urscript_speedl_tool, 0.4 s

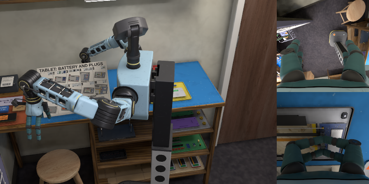R -342 1361 2002, 0 100 0, 98 0 19, 0, tips 19 -5 107, 19 6 108, -19 5 108, -19 -6 108. L -394 939 1056, 0 100 0, 10 0 99, 112, tips 19 66 131, 19 -66 131, -19 -66 131, -19 66 131. Base. Camera 2227, 0 59 81, 100 -1 0

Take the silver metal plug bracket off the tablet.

speedl(in_tool([-0.015, 0.035, -0.014, 0.00, 0.00, 0.00]), a=5) # right
rq_move(255) # right
set_thumb([0.000, 0.000, 0.000]) # right
set_index([0.000, 0.000, 0.000]) # right
set_middle([0.000, 0.000, 0.000]) # right
set_ring([0.000, 0.000, 0.000]) # right
speedl(in_tool([0.000, 0.000, 0.000, 0.00, 0.00, 0.00]), a=5) # left
rq_move(0) # left
set_thumb([0.000, 0.000, 0.000]) # left
set_index([0.000, 0.000, 0.000]) # left
set_middle([0.000, 0.000, 0.000]) # left
set_ring([0.000, 0.000, 0.000]) # left
set_base([0.000, 0.000, 0.000])
